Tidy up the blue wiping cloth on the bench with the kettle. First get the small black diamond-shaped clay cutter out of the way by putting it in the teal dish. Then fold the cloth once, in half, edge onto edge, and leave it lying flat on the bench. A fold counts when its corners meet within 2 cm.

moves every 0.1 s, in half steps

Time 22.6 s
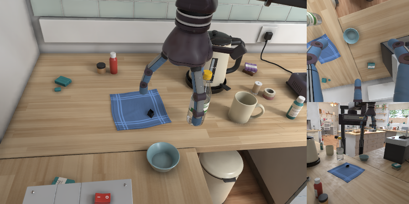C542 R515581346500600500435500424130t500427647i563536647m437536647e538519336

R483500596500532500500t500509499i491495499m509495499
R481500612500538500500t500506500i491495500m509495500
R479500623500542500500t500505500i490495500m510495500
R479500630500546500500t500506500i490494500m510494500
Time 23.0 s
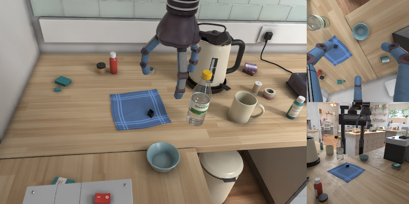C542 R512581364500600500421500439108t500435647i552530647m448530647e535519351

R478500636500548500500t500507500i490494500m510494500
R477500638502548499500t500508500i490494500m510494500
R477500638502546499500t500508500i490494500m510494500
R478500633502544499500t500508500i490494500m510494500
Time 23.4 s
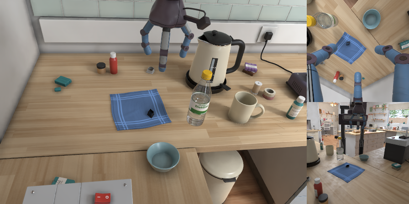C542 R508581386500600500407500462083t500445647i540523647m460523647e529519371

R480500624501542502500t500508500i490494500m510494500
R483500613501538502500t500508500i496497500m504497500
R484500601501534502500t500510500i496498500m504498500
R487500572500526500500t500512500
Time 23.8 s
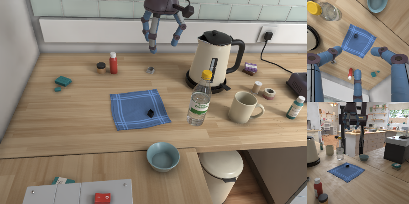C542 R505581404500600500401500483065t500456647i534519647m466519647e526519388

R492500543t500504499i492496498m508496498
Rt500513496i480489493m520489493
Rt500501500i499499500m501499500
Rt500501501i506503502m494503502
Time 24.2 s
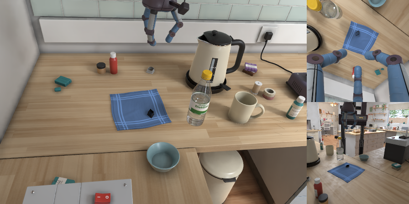C542 R504581408500600499401500487040t500466645i521512643m479512643e524519393

hold
hold
R500506500
R500516500e499516498
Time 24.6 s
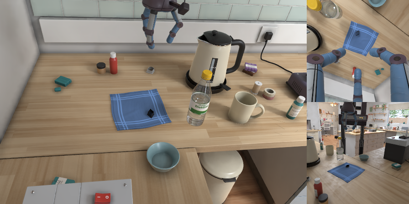C542 R504581408500600500401500487058t500463647i532518647m468518647e524519393

R500528500e499528498
R500542500e499540498
R500554500e499550498
R500566500e500558500
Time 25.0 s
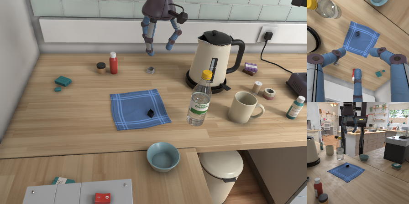C542 R504588408500600500401500487058t500463647i532518647m468518647e524525393

R500574500e500560500
R500574500e500560500
R500572500e500560500
R500574500e500560500
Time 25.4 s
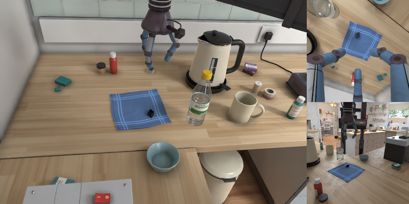C542 R504598408500600500401500487058t500463647i532518647m468518647e524535393

R500574500e500560500
R500574500e500560500
R500572500e500560500
R500572500e500560500
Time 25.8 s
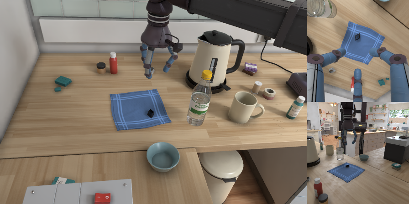C542 R504608408500600500401500487058t500463647i532518647m468518647e524545393

R500574500e500560500
R500574500e500560500
R500572500e500560500
R500572500e500560500
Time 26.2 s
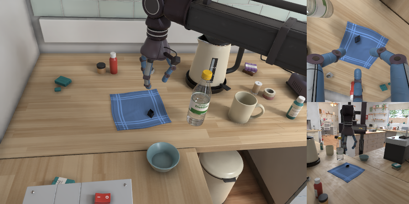C542 R504618408500600500401500487058t500463647i532518647m468518647e524555393

R500574500e500560500
R500572500e500560500
R500572500e500560500
R500572500e500560500
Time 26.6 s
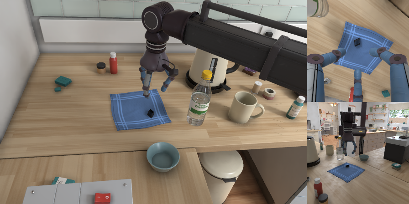C542 R504628408500600500401500487058t500463647i532518647m468518647e524565393

R501568502e500560500
R501560502e500560500
R500546500e500546500
R500528500e499530498
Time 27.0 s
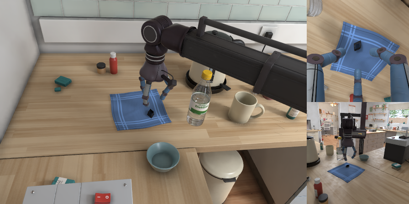C542 R504637408500600500401500487058t500463647i532518647m468518647e524575393

R500512500
hold
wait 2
R500504500
R500518500e499518498
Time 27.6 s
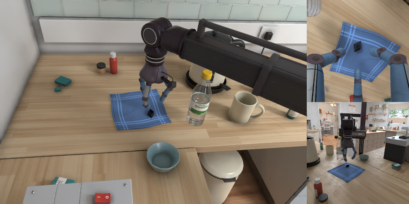C542 R504638408500600500401500487058t500463647i532518647m468518647e524576393

R500536500e499536498
R500556500e499550498
R500566500e499558498
R500570500e499560498
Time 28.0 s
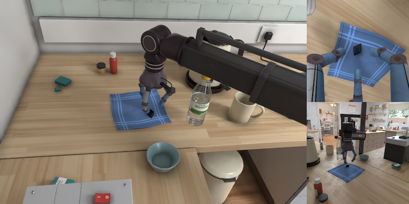C542 R504644408500600500401500487058t500463647i532518647m468518647e524583393

R500566500e499560498
R500552500e499552498
hold
hold
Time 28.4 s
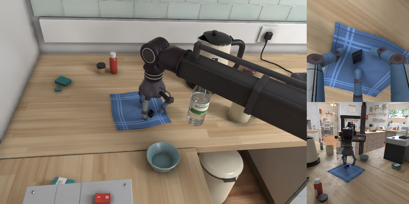C542 R504653408500600500401500487058t500463647i532518647m468518647e524592393

hold
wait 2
R500502500
R500504500
R500506500
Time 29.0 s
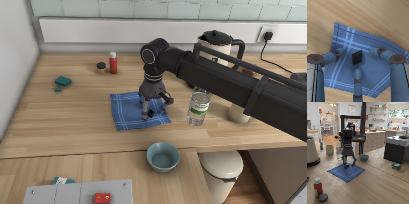C542 R504654408500600500401500487058t500463647i532518647m468518647e524592393

R500508500
R500510500
R500500500e500498500
hold
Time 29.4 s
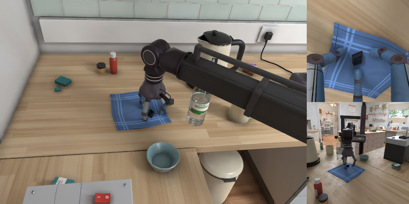C542 R505654408499600500401499487058t500463646i532519646m468519646e524593393

R498498501
hold
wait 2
R500496500m500501500
R500494500
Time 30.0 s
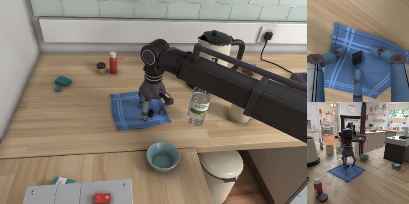C542 R504654408500600500401500487058t500463647i532518647m468518647e524592393

Ri501501500
R500496500
hold
hold
Rt500505500i495497500m505497500
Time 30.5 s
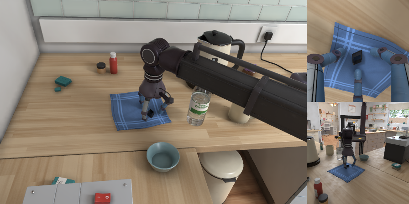C542 R504653408500600500401500487059t500463647i533519647m468519647e524592393

R501498502t500511500i490494500m509494500
Rt500512500i490494500m510494500
Rt500512500i489494500m510494500
Rt500512500i489494500m510494500
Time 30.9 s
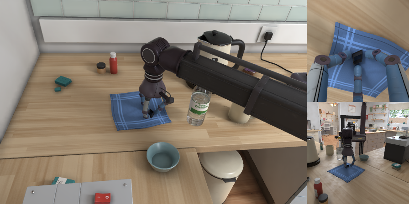C542 R504653408500600500401500487032t500477647i521512647m479512647e524592393

Rt500511500i489494500m510494500
Rt500504499i495497498m505497498
Rt500506497i491494495m509495495
Rt500510495i487492492m514492492
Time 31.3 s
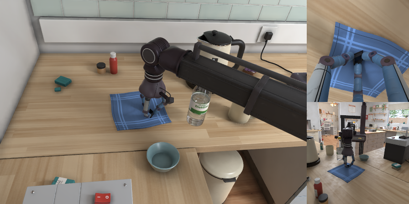C542 R504653408500600500401500487019t500482647i515509646m485509646e524592393

Rt500511494m512493493
Ri489493494m509493495
R498500501i492492495
Rm507492496
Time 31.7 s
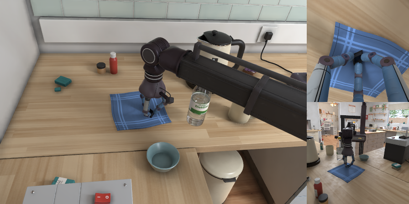C542 R504653408500600500401500487017t500482646i513509645m487509645e524592393

hold
hold
Rt500512495i493492496
hold
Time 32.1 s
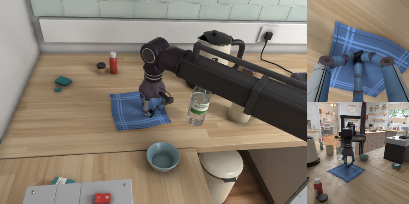C542 R504653408500600500401500487017t500482646i513509645m487509645e524592394

Ri494491496m507491496
hold
hold
R501496502
R500482500m506491495e500484500
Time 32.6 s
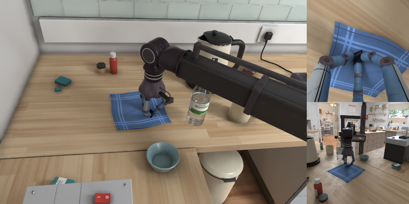C542 R504653408500600500401500487017t500481647i513508645m487508645e524591394

R500464500e500464500
R500446500e500450500
R500436500e500442500
R500434500i495491496m505491496e500440500
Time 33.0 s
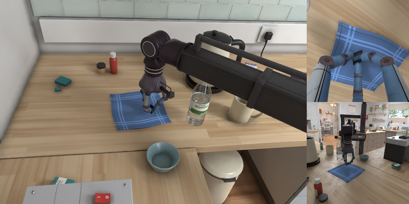C542 R504646408500600500401500487017t500481647i513508645m487508645e524585394

R500444500e500444500
R500460500e500462500
hold
hold
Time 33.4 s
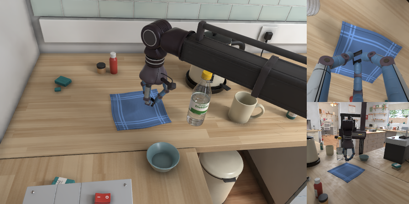C542 R504639408500600500401500487017t500481647i513508645m487508645e524577394

hold
R505502475i496491496m504491496
R510500449
R515500416
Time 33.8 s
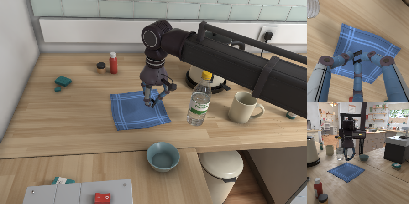C542 R505639407500600500401500487017t500481647i514507645m487507645e525577391

R518498398
R519500385
R521500377
R522500372t500514493i496492497m503491497
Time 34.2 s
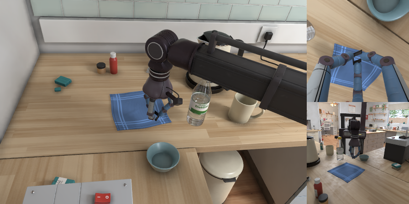C542 R508639388500600500401500487017t500481647i514507645m487507645e529577375

R522500372
R522500374
R520500383
R517500394
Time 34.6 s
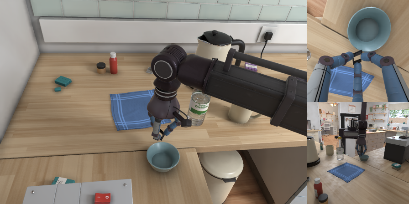C542 R511639368500600500401500487017t500481647i514508645m486507645e534577356

R515500412
R510500441
R506500468
hold
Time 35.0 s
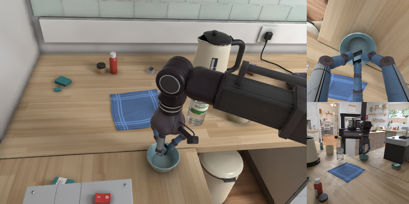C542 R513639357500600500401500487017t500481647i514508645m486507645e536577346

hold
hold
R500502500
R500510500e500512500
R500528500e500528500
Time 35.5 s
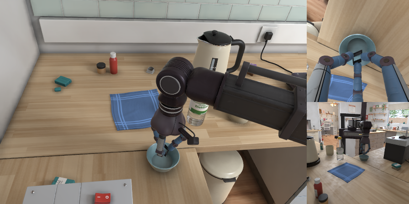C542 R514639356500600500401500487017t500481647i514508645m486507645e536578346

R500546500e500544500
R500560500e500556500
R500562500e500560500
R501552502e500552500
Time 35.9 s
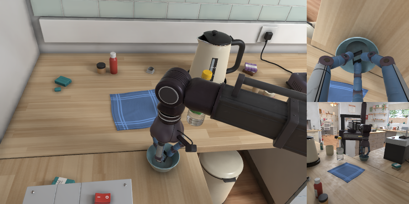C542 R514647356500600500401500487017t500481647i514508645m486507645e536586346

R501534502e500534500
hold
R500504500
hold
